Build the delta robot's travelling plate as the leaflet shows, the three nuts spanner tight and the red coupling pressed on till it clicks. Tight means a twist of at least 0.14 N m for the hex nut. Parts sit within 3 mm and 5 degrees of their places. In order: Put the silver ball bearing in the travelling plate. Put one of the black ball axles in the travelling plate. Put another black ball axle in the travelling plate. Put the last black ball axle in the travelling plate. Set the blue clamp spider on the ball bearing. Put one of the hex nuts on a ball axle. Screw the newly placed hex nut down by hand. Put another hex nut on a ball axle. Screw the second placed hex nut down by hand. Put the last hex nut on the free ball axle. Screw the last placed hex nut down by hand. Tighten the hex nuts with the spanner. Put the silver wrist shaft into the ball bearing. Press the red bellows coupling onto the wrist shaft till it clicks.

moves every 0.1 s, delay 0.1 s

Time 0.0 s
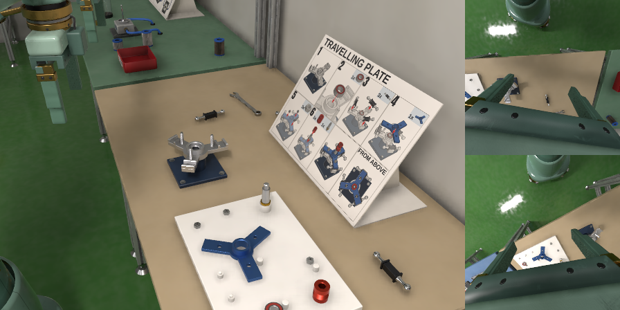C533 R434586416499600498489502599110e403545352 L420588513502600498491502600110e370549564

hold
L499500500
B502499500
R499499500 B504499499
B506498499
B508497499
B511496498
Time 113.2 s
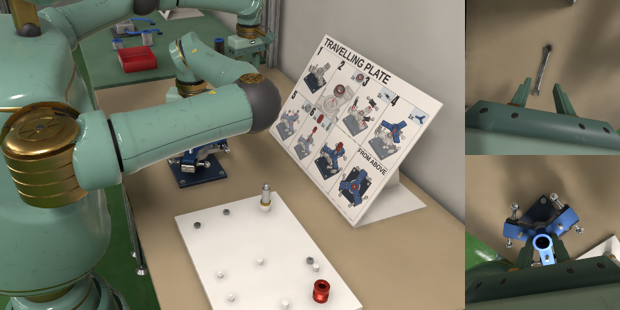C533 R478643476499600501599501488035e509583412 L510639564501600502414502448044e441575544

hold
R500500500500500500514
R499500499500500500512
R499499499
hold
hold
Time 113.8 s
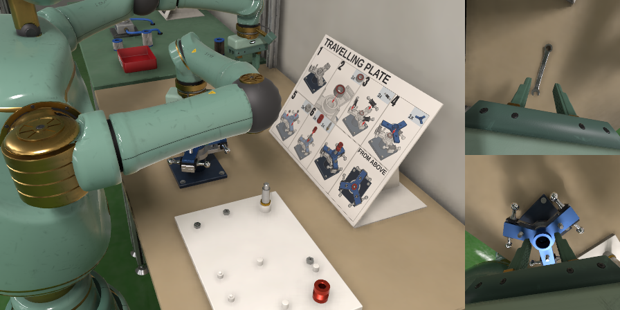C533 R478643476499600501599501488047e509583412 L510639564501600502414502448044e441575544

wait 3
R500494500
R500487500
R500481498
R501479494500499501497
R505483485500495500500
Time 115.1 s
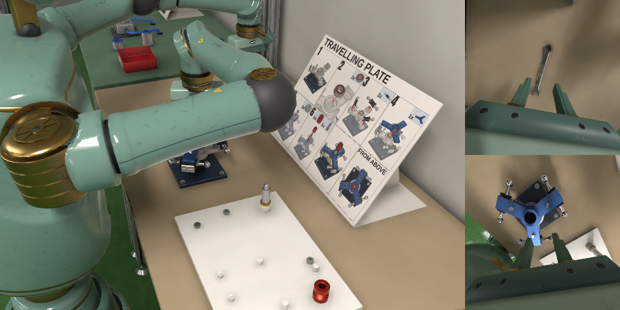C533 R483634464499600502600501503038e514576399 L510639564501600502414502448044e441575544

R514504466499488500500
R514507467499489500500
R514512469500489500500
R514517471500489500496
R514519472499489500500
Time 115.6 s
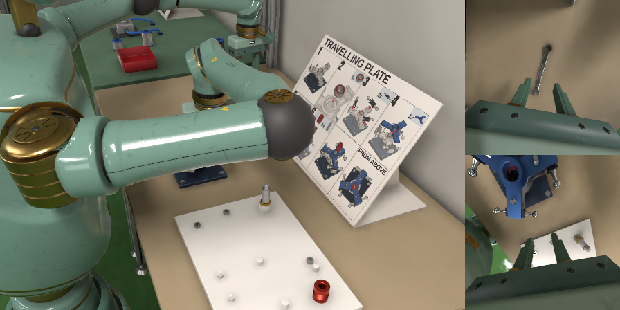C533 R491637447498600501597501524035e518576380 L510639564501600502414502448044e441575544

R513519473499489500500
R511520478500490500500
R508521483500492500500
R505521489
R502519494500499500503
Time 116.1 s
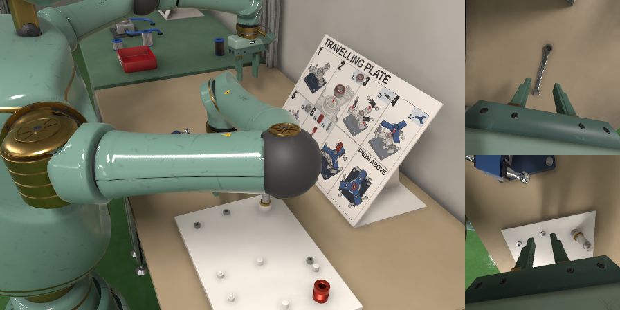C533 R497648434498600501591502542031e518580367 L510639564501600502414502448044e441575544

R500515498
R500510500500500500497
R500505500
hold
hold
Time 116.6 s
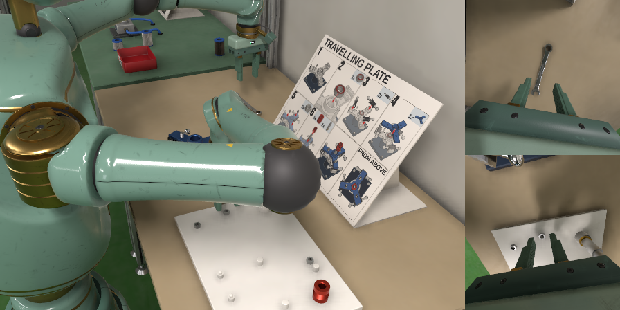C533 R498655433497600501590502543030e518584366 L510639564501600502414502448044e441575544

hold
R499500500
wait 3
R500502499500499499494
R500505499500497499500
R499507499500496500500
R499507500500496500500
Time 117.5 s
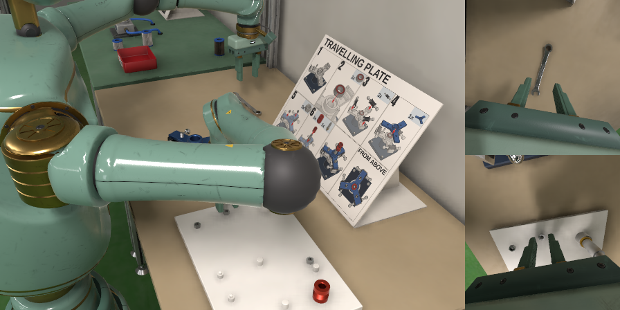C533 R498657433498600500589501545024e518585366 L510639564501600502414502448044e441575544

R499506500500497500500
R499505500
R499503499500499500500
hold
hold
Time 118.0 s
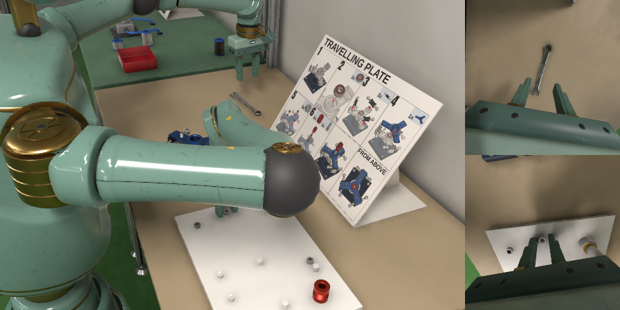C533 R498660433498600500587502549024e518586366 L510639564501600502414502448044e441575544

R500500500
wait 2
R499500500500500500495
hold
R499499499500500500495
R500499499
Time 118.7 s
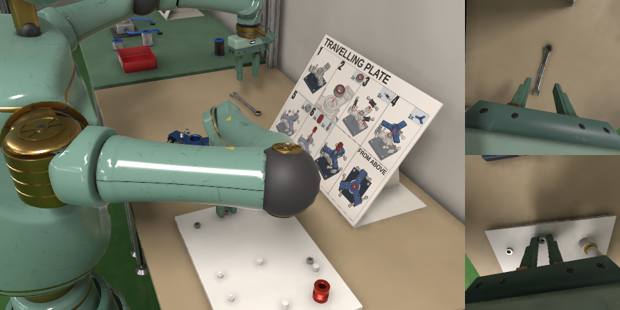C533 R498660433498600500587502549014e518587366 L510639564501600502414502448044e441575544

R500499500500500500496
hold
R499500500500500500497
hold
R500500499500500500496
hold
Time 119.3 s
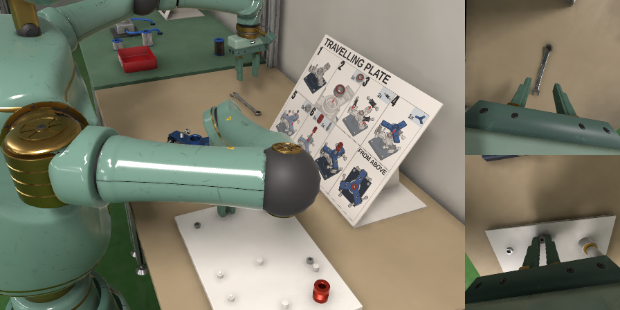C533 R498660433498600500587502549013e518587366 L510639564501600502414502448044e441575544

hold
hold
R499493500
R499485500
R499477501
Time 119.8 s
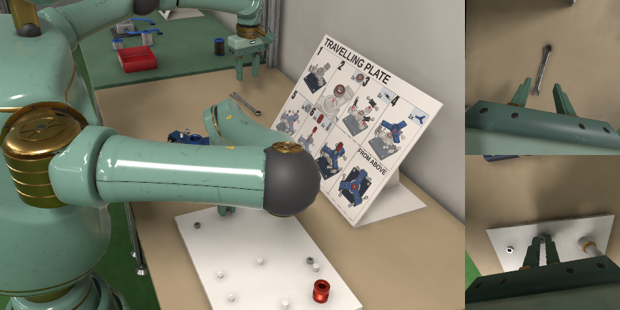C533 R498658433498600500587502549012e518586366 L510639564501600502414502448044e441575544

R498473503
R497471509
R496469517
R495471523
R494473528
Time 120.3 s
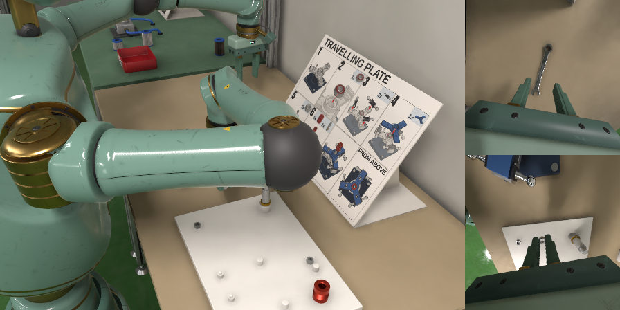C533 R497644438498600500587502549012e518578369 L510639564501600502414502448044e441575544

R493478531
R493483533
R492489535
R492494536
R492497538501500499500
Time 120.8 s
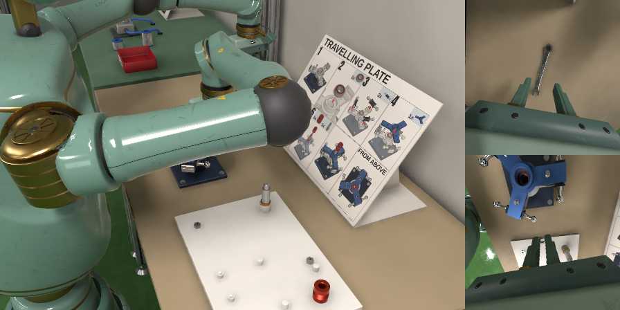C533 R493635455498600499587502549012e517572386 L510639564501600502414502448044e441575544

R492498538
R492500536
R493503534
R495505528
R496506522
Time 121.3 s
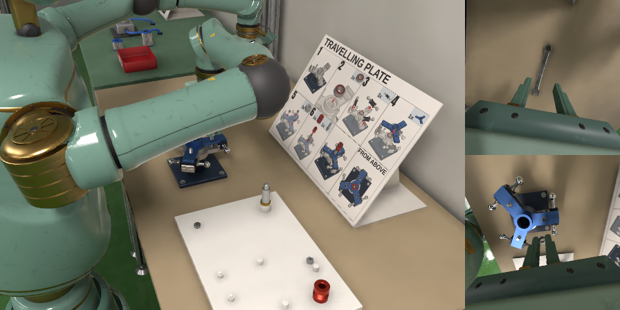C533 R489635474498600500587502549012e511572405 L510639564501600502414502448044e441575544

R497506516
R498506510
R499503505
hold
hold
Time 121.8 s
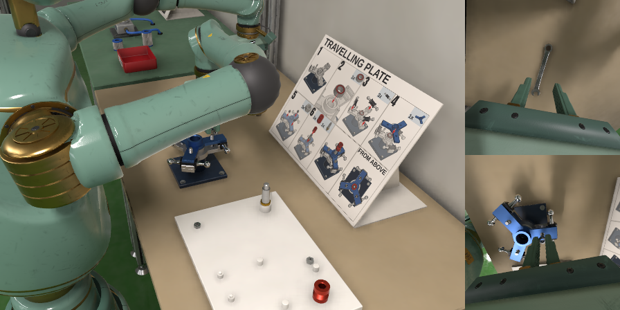C533 R488637480498600500587501549012e508574412 L510639564501600502414502448044e441575544

hold
R500501499
R500502500e501506500
R500503500
R499503500
R499502499
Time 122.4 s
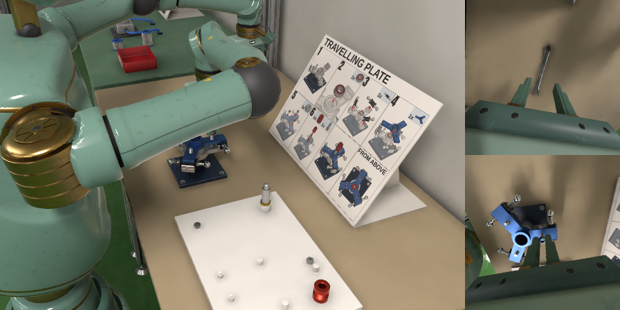C533 R489639480498600500587501549012e509576412 L510639564501600502414502448044e441575544

R499501499
R500501500
hold
R499501500
hold
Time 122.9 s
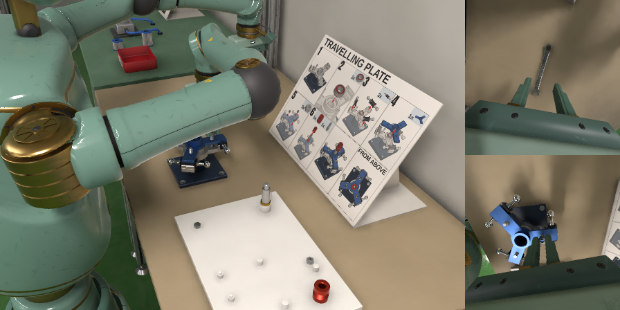C533 R489639481498600500587501549012e509577412 L510639564501600502414502448044e441575544

R499501499
hold
R500501500
hold
hold
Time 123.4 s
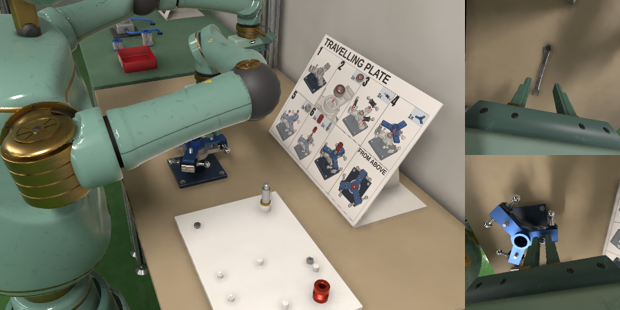C533 R489640481498600500587501549012e509577412 L510639564501600502414502448044e441575544

R500501500
hold
R500501499
R499501499
R499501500
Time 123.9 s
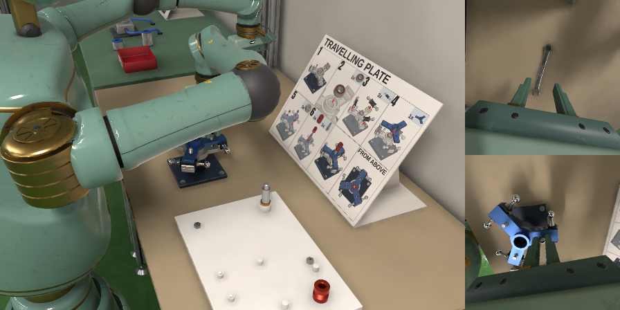C533 R489641480498600500587501549012e509577412 L510639564501600502414502448044e441575544

R499501500
hold
hold
R500501500
hold
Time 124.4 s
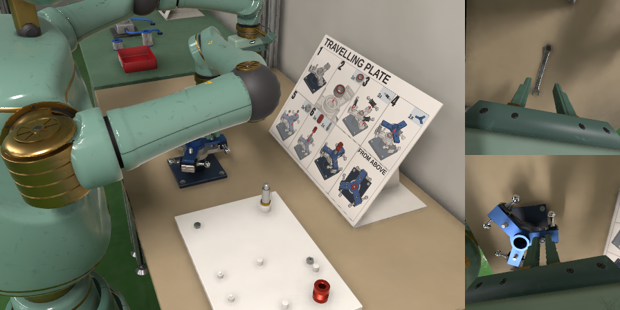C533 R488641481498600500587501549012e509578412 L510639564501600502414502448044e441575544

hold
hold
hold
hold
hold
hold
hold
R500499500500500500506
hold
hold
hold
hold
R500500500
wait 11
R500500500500503500500
R500500500500509500500
R500500500501514500500
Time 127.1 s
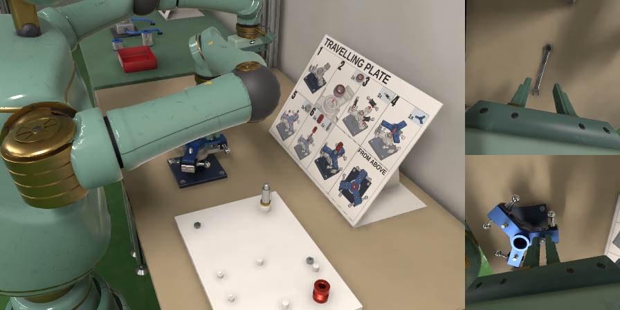C533 R488642480498600500589502546013e509578412 L510639564501600502414502448044e441575544

R500500500501516500500
R500500500500516500500
R500500500500516500500
R500500500500516500500
R500500500500516499500
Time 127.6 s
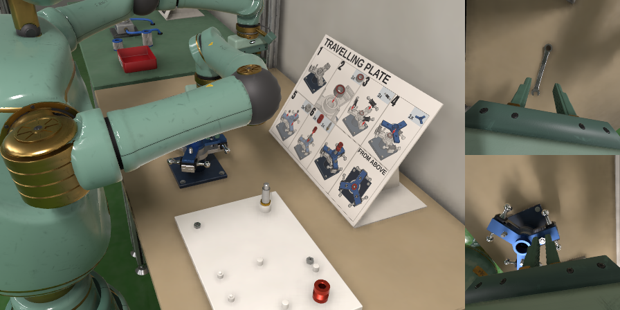C533 R488642480498600501598502521013e509579412 L510639564501600502414502448044e441575544

R500500500500516499500
R500500500500515500500
R500500500500515500500
R500500500500516500500
R500500500500516500500
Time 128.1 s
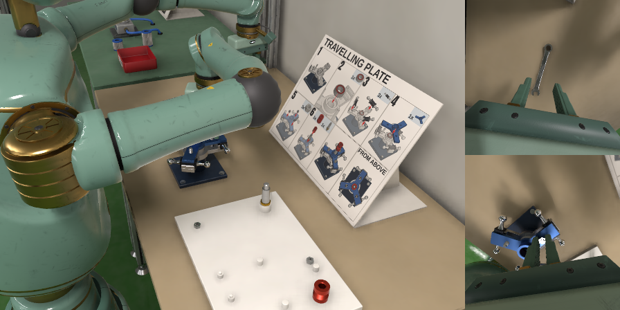C533 R488642480499600501600501493013e509581412 L510639564501600502414502448044e441575544

R500500500500516500500
R500500500500515500500
R500500500501515500500
R500500500501516500500
R500500500500516500500
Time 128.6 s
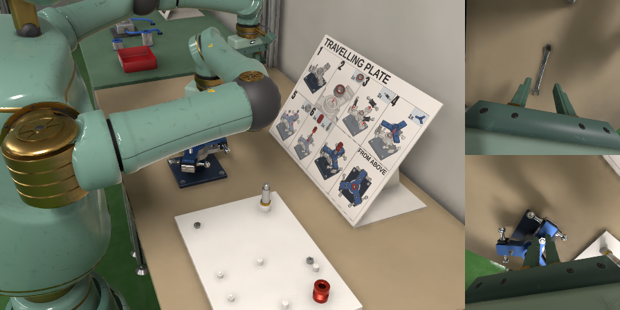C533 R488642480499600502592502462013e509582412 L510639564501600502414502448044e441575544

R500500500500512500500
hold
hold
hold
R500500500500509499500
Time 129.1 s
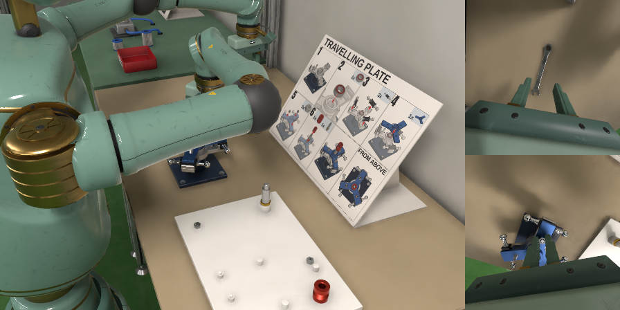C533 R487642480499600502586502449013e509583412 L510639564501600502414502448044e441575544

R500500500500525499500
R500500500500535500500
R500500500500539500500
R500500500500539500500
R500500500500539500500
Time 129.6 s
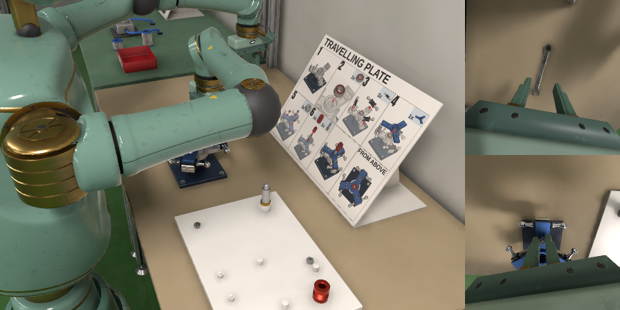C533 R487642481500600502555501417013e509585412 L510639564501600502414502448044e441575544

R500500500500540500500
R500500500500539500500
R500500500500539500500
R500500500500540500500
R500500500500540500500
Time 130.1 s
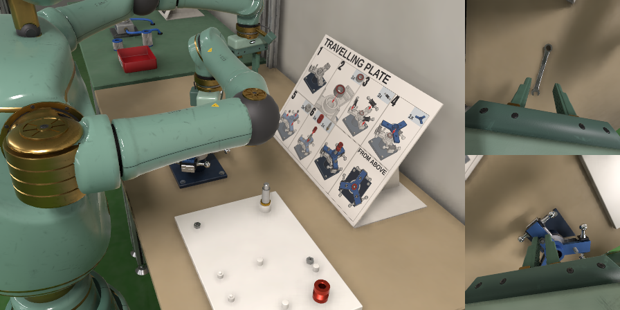C533 R487642481501600501486501401013e509590412 L510639564501600502414502448044e441575544

R500500500501539500500
R500500500501539500500
R500500500500540500500
R500500500500539500500
R500500500500539500500
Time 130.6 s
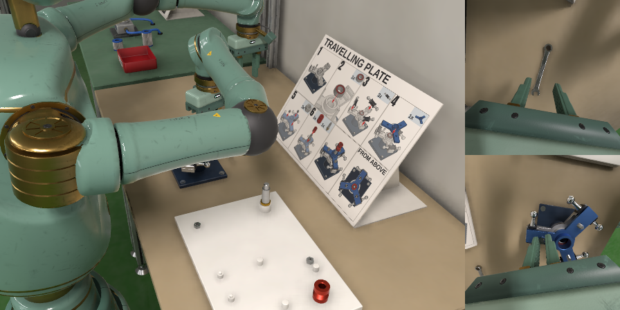C533 R487642482502600500424502435013e508595412 L510639564501600502414502448044e441575544

R500500500500539500500
R500500500500539500500
R500500500500531500500
R500500500500515500500
hold
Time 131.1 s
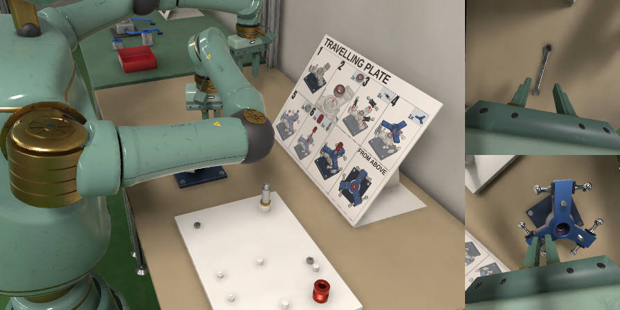C533 R488642482502600498400502500013e507600413 L510639564501600502414502448044e441575544

hold
R500500500500500500515
R500500500500500500509
hold
hold
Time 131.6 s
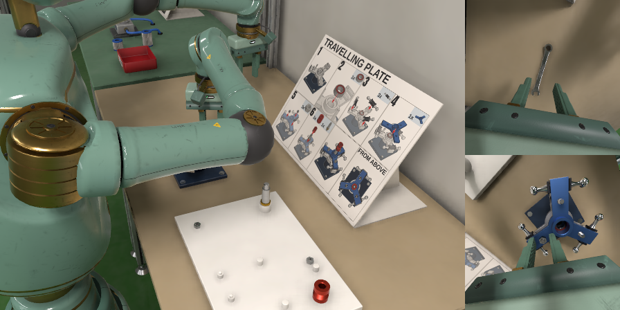C533 R488642482501600498400501502021e507600413 L510639564501600502414502448044e441575544

hold
R499499499
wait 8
R499500500500493500500
R499500500500481500500
R500499500500472500500
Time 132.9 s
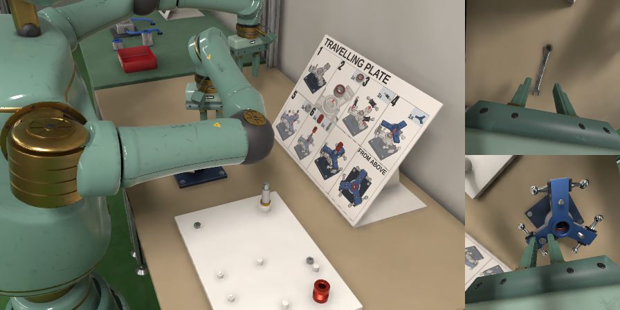C533 R488642482501600498400501498022e507599413 L510639564501600502414502448044e441575544

R500499499500469500500
R499499499500468500500
R499499499500468500500
R500499499500469500500
R500499500500469500500
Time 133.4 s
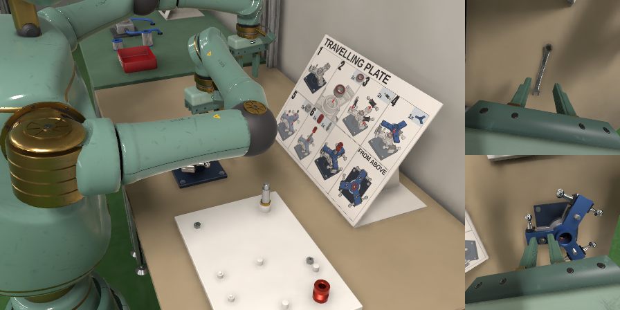C533 R487642482502600499420501441022e509594413 L510639564501600502414502448044e441575544

R500499500500469500500
R500500500500469500500
R500500499500469500500
R500499499500469500500
R500499499500468500500
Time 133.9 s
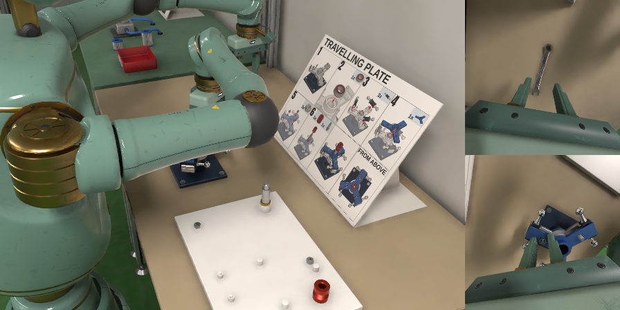C533 R487642482502600500460501408022e509590412 L510639564501600502414502448044e441575544

R499499500501468500500
R499499500500469500500
R499499499500469500500
R499500500500469500500
R500500499500469500500
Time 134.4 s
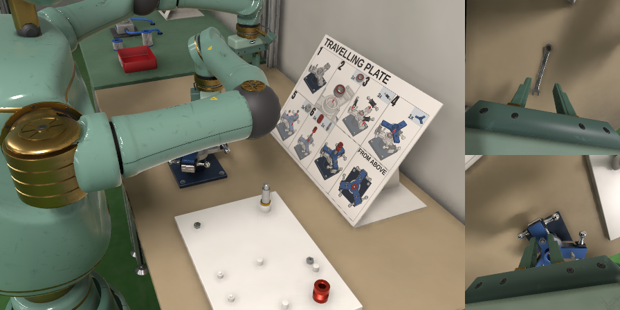C533 R487642481502600502517501401022e509586412 L510639564501600502414502448044e441575544

R500499500500469500500
R500499500500469500500
R499499500500468500500
R499499499500468500500
R499500499500469500500
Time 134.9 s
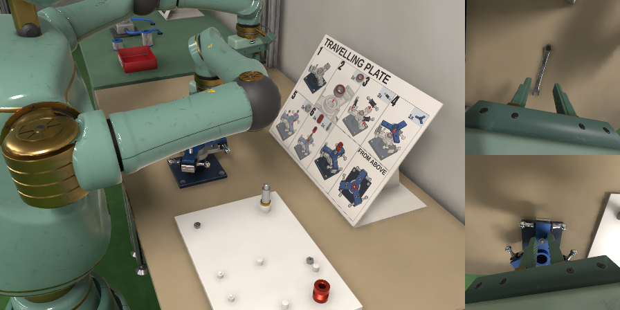C533 R487642481500600502568501427022e509582412 L510639564501600502414502448044e441575544

R500499500500469500500
R500499500500469500500
R499500500500469500500
R499500500500468500500
R499499499500475500500
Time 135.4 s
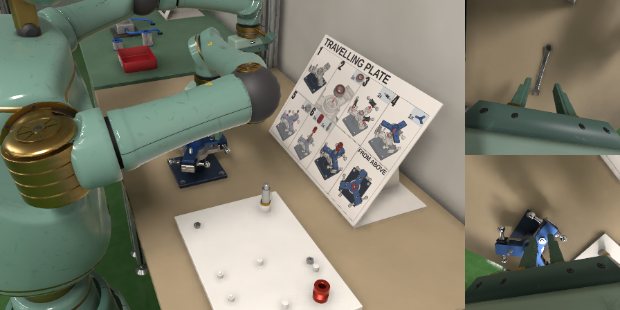C533 R488642480500600502597501476022e509578412 L510639564501600502414502448044e441575544

R500499499500488500500
hold
hold
hold
hold
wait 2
